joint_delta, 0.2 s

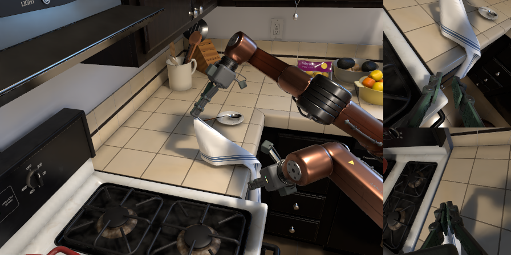R joints 139 30 96 100 93 94 96, 603 -636 201, 65 -4 -76, -23 -96 -15, 1. L joints 117 21 -66 87 105 -56 -2, 550 -341 75, -6 -67 -74, -100 8 0, 26. Torso joints 194. Camera 1023 226 719, -36 -78 -52, -89 45 -5

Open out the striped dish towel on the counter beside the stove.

R470529531419537460640499 L500500500499501499499500
